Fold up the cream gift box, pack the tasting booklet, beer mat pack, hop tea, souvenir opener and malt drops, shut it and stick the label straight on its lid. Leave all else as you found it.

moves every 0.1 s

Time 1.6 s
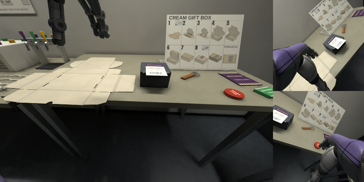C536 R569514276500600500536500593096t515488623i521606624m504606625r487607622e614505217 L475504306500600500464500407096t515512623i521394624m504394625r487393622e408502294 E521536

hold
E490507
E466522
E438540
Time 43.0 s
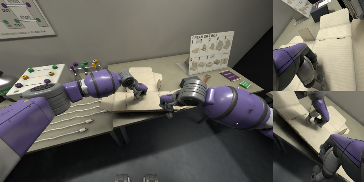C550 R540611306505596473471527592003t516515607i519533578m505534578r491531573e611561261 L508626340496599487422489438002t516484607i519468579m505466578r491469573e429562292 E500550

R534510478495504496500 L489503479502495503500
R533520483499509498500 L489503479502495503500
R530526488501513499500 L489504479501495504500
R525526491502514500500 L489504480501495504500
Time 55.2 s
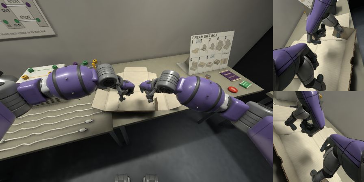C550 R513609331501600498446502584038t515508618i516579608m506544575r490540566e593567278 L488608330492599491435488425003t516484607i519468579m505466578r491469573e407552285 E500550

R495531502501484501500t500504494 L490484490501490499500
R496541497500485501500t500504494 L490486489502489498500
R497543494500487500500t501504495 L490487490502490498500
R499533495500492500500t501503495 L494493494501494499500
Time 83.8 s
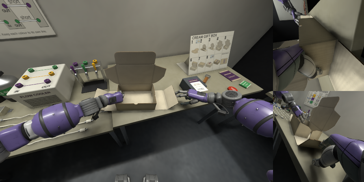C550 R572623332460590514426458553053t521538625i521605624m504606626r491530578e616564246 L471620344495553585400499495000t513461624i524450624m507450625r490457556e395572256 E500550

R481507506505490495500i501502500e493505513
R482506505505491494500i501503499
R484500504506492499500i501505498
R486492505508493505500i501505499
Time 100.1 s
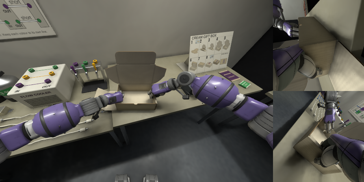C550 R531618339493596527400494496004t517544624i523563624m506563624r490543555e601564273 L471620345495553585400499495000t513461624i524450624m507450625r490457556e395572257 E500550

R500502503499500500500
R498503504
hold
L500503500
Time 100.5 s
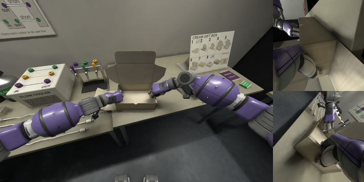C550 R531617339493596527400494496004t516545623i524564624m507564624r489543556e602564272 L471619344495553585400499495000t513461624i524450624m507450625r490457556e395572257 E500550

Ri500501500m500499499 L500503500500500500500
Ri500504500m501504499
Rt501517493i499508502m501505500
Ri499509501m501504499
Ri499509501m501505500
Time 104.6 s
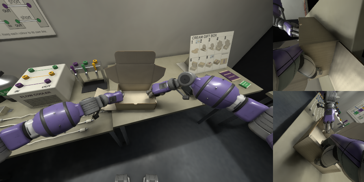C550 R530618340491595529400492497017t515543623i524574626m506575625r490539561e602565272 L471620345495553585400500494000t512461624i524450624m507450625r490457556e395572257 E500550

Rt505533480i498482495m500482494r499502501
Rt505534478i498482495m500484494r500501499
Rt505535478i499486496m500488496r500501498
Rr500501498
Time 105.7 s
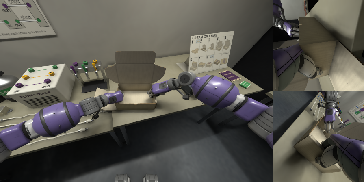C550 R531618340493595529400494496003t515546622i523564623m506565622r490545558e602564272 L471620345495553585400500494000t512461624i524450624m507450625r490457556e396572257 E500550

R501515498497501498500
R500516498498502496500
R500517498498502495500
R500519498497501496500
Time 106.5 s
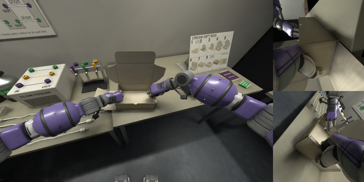C550 R530618341501595531400501500003t516546622i523564623m506564621r490544556e601564274 L471620345495553585400500494000t512461624i524450624m507450625r490457556e396572258 E500550

hold
hold
R501523498t505532481i499491498m499492498r500499500
R502523498496500499500t503526487i499495499m499496500
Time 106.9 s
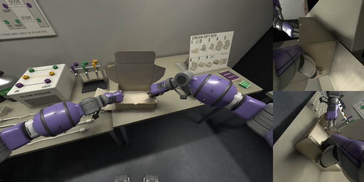C550 R530618341502595530400502500003t516546622i523564623m506564621r490544556e601563274 L471620345495553585400500494000t512461624i524450624m507450625r490457556e396572258 E500550

R502523498496499501500t502521490i499497500m500499501
R503523498496499502500t502518492i500499500m500500501
R503523498496499503500t502516493i500500501m500501500
R503523498496499503500t501514494i500501500m500502500
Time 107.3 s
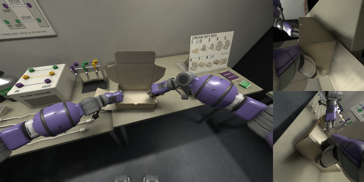C550 R530618340496595530400497498006t516545623i523566624m506566623r490544556e601564273 L471620345495553585400500494000t512461624i524450624m507450625r490457556e396572258 E500550

Rt501513495m500502501
Rt501512495i500501500
Rt501511496m500501501
hold
Rt501515494i500498499m500499499
R503523498t503527486i499492498m500492497r500498500
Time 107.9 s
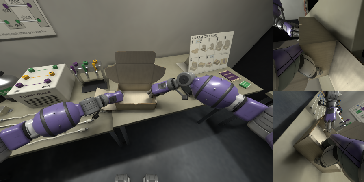C550 R530618341495595531400496497007t516545623i523566624m506567623r490544556e602564273 L471620345495553585400500494000t512461624i524450624m507450625r490457556e396572258 E500550

Rt505536478i499487496m500487495
Rt505536477
Rt505538477i499487496m499489496r500499499
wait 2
R502523498495502496500m500489495
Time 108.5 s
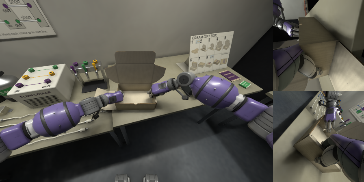C550 R531618341495595531400496497003t516546623i523564624m506564623r490545557e602564273 L471620345495553585400500494000t512461624i524450624m507450625r490457556e396572258 E500550

R501523498495503492500
R501523498496503490500
R502523498496503490500e493500507
R502522497495503490500
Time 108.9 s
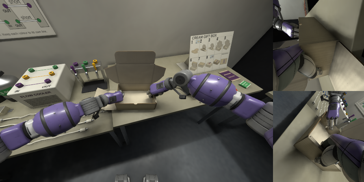C550 R531618341507595531400507501003t516546623i523564624m506564622r490544555e600563275 L471620345495553585400500494000t512461624i524450624m507450625r490457556e396572258 E500550

R502522497496503490500
R502522498497503490500
R502521498497502491500
hold
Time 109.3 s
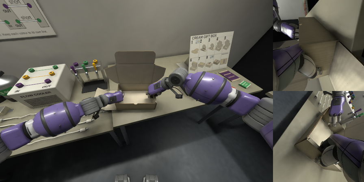C550 R530619340518594529402518505003t515546623i523564623m506564621r490543555e598562278 L471620345495553585400500494000t512461624i524450624m507450625r490457556e396572258 E500550

hold
R506520498497499500500t506535479i499489497m500491498 L500511500501500501500t507463479i496514493m498517489
R507520498497498504500t504530484i499492498m500494499 L500512500t506468484i497511495m498514492
R507521498497497506500t504526487i500494499m500495500 L499513500501500501500t506472487i498509496m498513492
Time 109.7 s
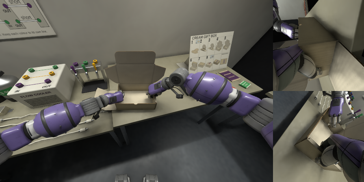C550 R531619340514594529401514504003t515546623i522564623m506564622r490544556e599562277 L471620345495552585400500494000t512461624i522450624m506449625r490457556e396573257 E500550

R507521498497497506500t503523489i500495499m500497500 L499513500502500501500t506475489i499508496m499512493
R507522498497498506500t503521490i500497499m500498500 L499515500503500501500t505477491i498507497m498510494
R507523499496499506500t503520491i500497500m500499500 Lt505478492i498506498m498509495
Rt503519492i500498500 L498516500t505479492i498505498
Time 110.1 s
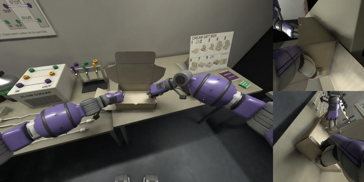C550 R530619341503595530400504499005t515545624i523564623m506564622r490545557e601563275 L471620345495552585400499494000t512462624i523450624m506449625r490457556e396573257 E500550

Rt503518492r500499499 L499516501504500500500t505480492
Lt505481493
Rt502517493i500499500m500500501 Lm498508496
L499516500i499505498
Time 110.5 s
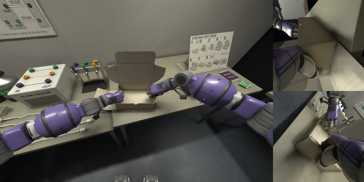C550 R530619341503595531400503499005t515545624i523564624m506565623r490545558e601563275 L471620345495552585400500494000t512462624i522450624m507449625r490457556e396574257 E500550

L499516500504501501500
Rm500499499 L499516501
Lt505482493
R506523499t502512496r500499499 Lt506478491i499507497m500510494
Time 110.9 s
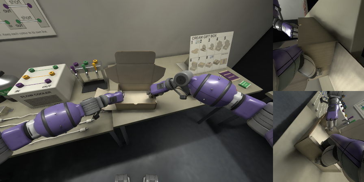C550 R530619341503595531400503499006t514545624i523565624m506565623r490545558e601563275 L471620345495552585400499494000t511462624i522449624m506449625r490457556e396573258 E500550

R505523499t501504499i500499500m500500501r500499500 L499515501504500500500t508466483i497513494m499516490
R503523500t500499500i500501500r500500501 L499515502503500500500t509460477i496516492m498519488
R502523499i500502500m500502500r500500501 L499515502502501500500t509459477i498517492m497519488
R502523499t500500499i500503500m500503500 L499514503502501500500
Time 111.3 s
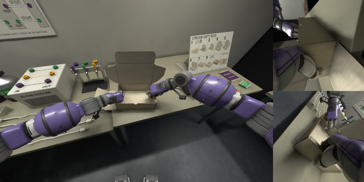C550 R530619341502595531400502499011t514540625i523566624m506566624r490544556e601563275 L471620345495553584400500495000t511462624i522450624m506450625r490457556e396572258 E500550

R502523499t500500499i500503500m500503500r500501501 L498514503501500501500
R502523499t500495499i500506500m500506500r500500502 L498514503501500501500
R502523498t500487499i500505501m500505501r500498507 L498513504501500500500
Rt500485499i501503501m500503501r500498510 L498513504500500500500
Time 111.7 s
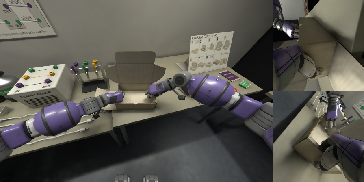C550 R529619341502595531400502500027t515531624i523572625m506573624r490543555e600564275 L471620345495554584400500495000t511462624i521450624m506450625r490457556e396572259 E500550

Rt500490500i501500501m500499501r500498510
R504522498t500497500i501498500m500497500r500498511
Ri500497500m500496501r500499516
Rt501501501i500496500r500500518
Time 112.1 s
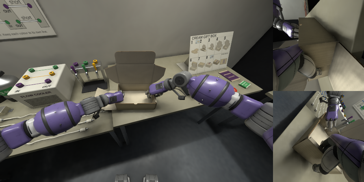C550 R529619341502595531400502500030t515525624i524570625m506569625r490540558e600564275 L471620345496554584400500495000t511462624i521450624m506450625r490457556e396572259 E500550

Rm500498500r500501518
Rr500502517
R502525499495500495500t500501500r500503516
R502525499495501492500r500504516
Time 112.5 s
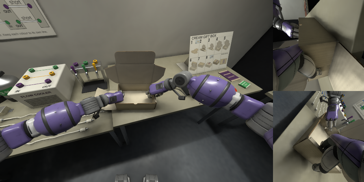C550 R529619341504595532400504501027t515526625i524568625m506568625r490538561e600564275 L471620346496554584400500495000t511462624i521450624m506450625r490457556e396572259 E500550

R501526499494502491500r499505517
R500526499494502491500r499505517
R501526499494501490500r499506517
R501526498494501490500r499505517
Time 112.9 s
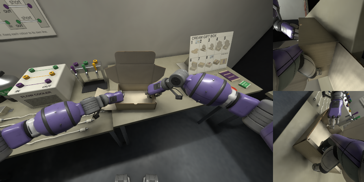C550 R529619341514594532401513504027t515526625i524568625m506568625r490538562e599563277 L471620346496554584400500495000t511462624i521450624m506450625r490457556e396572259 E500550

R502525498494502491500r499505517
R503525498494502493500
Rr500506518
R504524498
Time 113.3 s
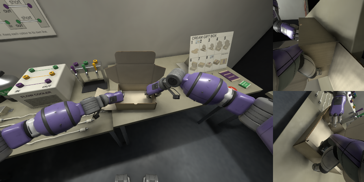C550 R528619341519593531402519506027t515526625i524568625m506568625r491538562e597563279 L471620345496554584400500495000t511462624i521450624m506450625r490457556e396572259 E500550

Rr499506519
R504524498495500497500r499506519
Rr499507519
Rr499507519
Rr499504510
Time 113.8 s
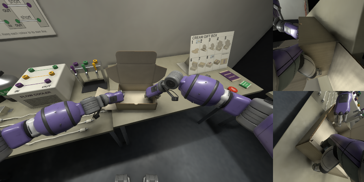C550 R528624339522593528402521505027t515526625i524567625m506568625r490546578e596564279 L472620345496554584400500495000t510462624i521451624m506450625r490457556e396572258 E500550

R505504501r500500506
Rr500498502
R504504501r500496501e502497500
R503500501498500502500r500495500
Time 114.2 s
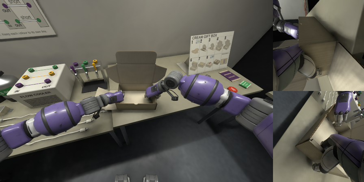C550 R529624339522593528402522504027t515526625i524567625m506568625r489547580e596563279 L471620345495554584400500495000t510462624i521451624m506450625r490457556e396572258 E500550

R503496501499500503500r500495496
R503492502499500505500r501495495
R502491502499499507500r501495493
R501493501499498510500r501496495
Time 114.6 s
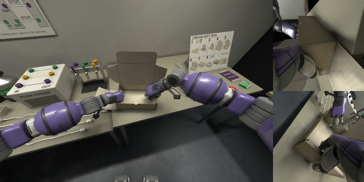C550 R528620339516595527401516503028t515526625i524569626m506568625r489543576e597562278 L471620345495554584400500495000t510462624i521451624m506450625r490457556e396572258 E500550

R501495501500497513500r500497495
R504497500502497514500r500498496
R507498500503499513500r500499496
R510499499504499512500i499498500r501499496
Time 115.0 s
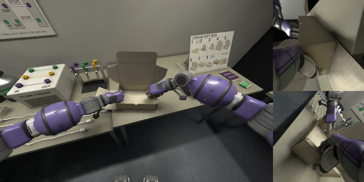C550 R528618339496595530400497499028t515526625i524570626m506568625r490541572e602563273 L471620345495554584400500495000t510462624i521451624m506450625r490457556e396572258 E500550

R511500499504500511500r501499495
R508503500502500507500i499496499r500499495
Rm500499500r500500496
R500501501i500495499r500500499
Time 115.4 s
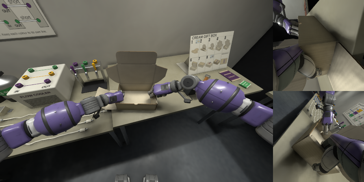C550 R531617339487593534401487498028t515526625i523569626m506569625r490540565e605564268 L471620345495554584400500495000t510462624i521451624m506450625r490457556e396572258 E500550

Ri500496499m500498500
Ri500496499
hold
Ri500496499
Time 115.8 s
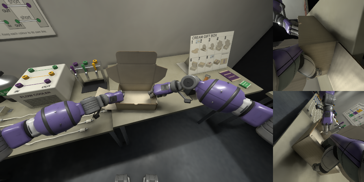C550 R531617339487593534401486498027t515526625i524568625m506568626r490540565e605564268 L471620345495554584400500495000t510462624i521451624m506450625r490457556e396572258 E500550

hold
Lt509465482i499512493m499516490r500500499
Lt508472488i500508496m499512493
Ri499496499 L497514501500500501500t507478492i501505498m500509495
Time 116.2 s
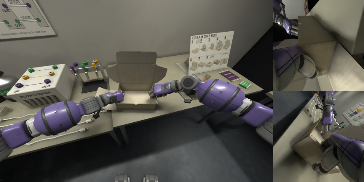C550 R531617339487593534401486498027t515526625i524568625m506568626r490540565e605564268 L471620345495555584400500495000t510462624i522451624m506450625r490457555e396572258 E500550

L497515502499500501500t506482494i501504499m500508497
Rm500499499 Lt506485495i500502499m499507497
L496516502499500501500t506486496m498505498
L496516502498500501500t506488497i500501500
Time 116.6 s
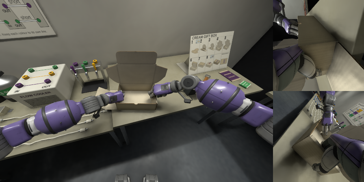C550 R531617339487593534401487498027t515526625i524567625m506567625r490540565e605564268 L471621345495557582400499495000t510463624i523450624m506450625r490457555e396571259 E500550

L496516502t506489497
Rr500501501 L496515502500500500500m500504498
Lt506489497i500500499
Ri500497500 Lt506490498m500504499
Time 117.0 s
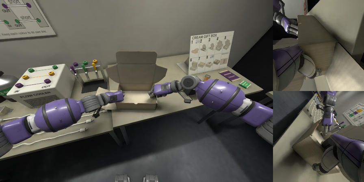C550 R531617339487593534401486498027t515526625i524567625m506567625r490540566e605564268 L471622346495559581400499494000t510463624i523450624m506449625r490457555e396570261 E500550

Lr500500501
Rm500500501
R500501500498500500500t500505500i500499500m500496501 L497513501t507481493i499505499m500509496r500501502
R501501499494499500500i500500499m500495500 Lt508468484i497511495m499515491r500501502
R501502499493499500500t500505500m500499500 Lt510459476i496516492m498520487r500500501
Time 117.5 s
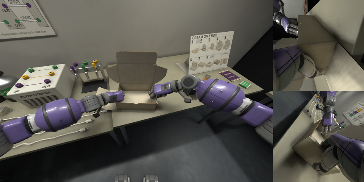C550 R531617338486594530401486498022t515529625i524567626m506566626r490541566e604564269 L471622346495559580400499494000t510462624i523450624m507449625r490458557e396570261 E500550

R499503499496499500500t500505500m500500499 Lt510459476i496516491r500500499
R498504500t500505500i500501500
R498506500t500505500i500501501 Lr500500499
R498507500t500505500i500501501
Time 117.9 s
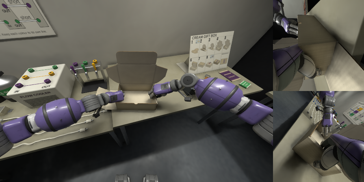C550 R531618338486595528401486498018t515535625i524568625m506567626r490541565e603565270 L471622346495560580400499494000t510461624i523451624m506449625r490458556e396569262 E500550

R499507500t500505500i500501500
R500508500499500499500t500505500
R500509500499500498500t500501499i500498499
R501509500499500497500t501516493i499490498m499491497r500499500
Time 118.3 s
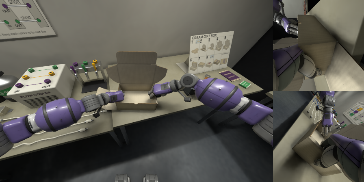C550 R531618338486595528401486498014t515539625i524569625m506567626r490541565e603565270 L471622346495560580400499494000t510461624i523451624m506449625r490457556e396569262 E500550

R501510500498501497500t504530484i498483495m499484493r500500498
R501510500498501497500t506538477i497480493m499480490r500500497
R502510499498501497500t506537477i498487495m500486493r500500498
Ri498487495r500500498
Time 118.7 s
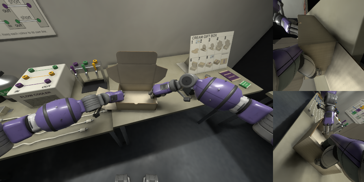C550 R531618338490595529400490499003t515542623i523561623m506561623r490543563e603564270 L471622346495560580400499494000t510461624i523451624m506449625r490457556e396570262 E500550

R502510499498500499500t505536478r500500498
Rr500501498
Rr500501498
hold
R501510499498501498500 L496513501503501501500
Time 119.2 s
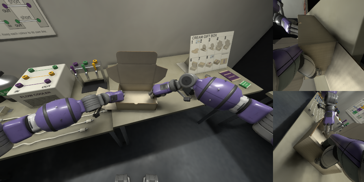C550 R531618338491595528400491499003t515543623i523561624m507561623r490546560e603564270 L471622346495560580400499494000t510461624i523451624m506449625r490457556e396570262 E500550

R501511499498501497500 L496514501501501501500
R501512499498501495500 L496515501500500500500
R500513499498502493500i498485495m498485493r500499499 L496516501499500500500
R500515499498502493500 L496517501499501501500
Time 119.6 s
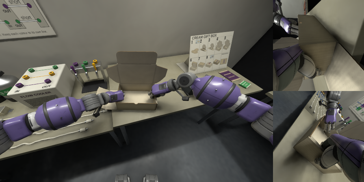C550 R531619339498596528400498502003t515543623i523561624m506561623r490546559e603563272 L471622346495561579400499494000t509461624i523451623m506450624r490457556e396569263 E500550

R500516499498502492500e497498505
R501517499498502492500i498485494r500499499
R501519500498502492500
R501519500498501493500
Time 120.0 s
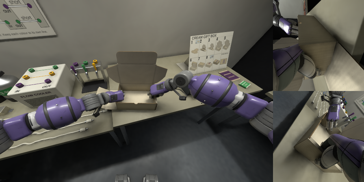C550 R531619339508596528400507504003t514543623i522560623m506560622r490545557e602562275 L471622346495561579400499495000t509461624i523451623m506450624r490457556e396568264 E500550

Rr500499499
hold
hold
R503518500498500500500t505530484i500490497m500489497r500499499
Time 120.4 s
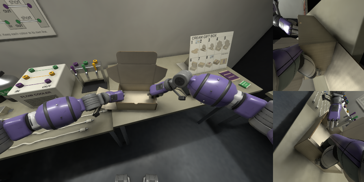C550 R531619339508596528400508504003t514542623i522560623m506560622r490544556e601561276 L471622346495561579400499495000t509461624i523451623m506450624r490457556e396568264 E500550

R503518500498500502500t505526487i500492498m500492498
R504519500498499503500t504523490i500494499m500493499
R504519500498498504500t503521491i500495499m500495499
R504520500498498504500t503519492i500496499
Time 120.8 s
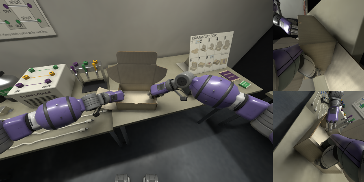C550 R531619339502596529400501502004t514541623i523560623m506560623r490545556e602562274 L471622346495561579400499495000t509461624i523451623m506450624r490457556e396568264 E500550

R504520500498499504500t503518492i500497499m500496499
R504520500497500504500t503517493m500497499
R503520500497500503500i500498500
Rt503517494
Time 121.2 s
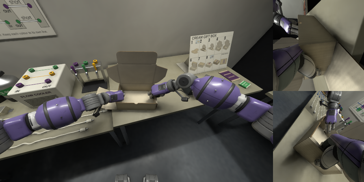C550 R530619339497595530400497500005t514540623i523560624m506560623r490545557e603563273 L471622346495561579400499495000t509461624i523451623m506450624r490457556e396568264 E500550

Rt503516494m500498500
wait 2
R503516500t502513496i500500499m500499500
R503513500t502510497i500501500m500501500
R503509500t502509497i500502500
R502505500t502508498i500502501m500501501
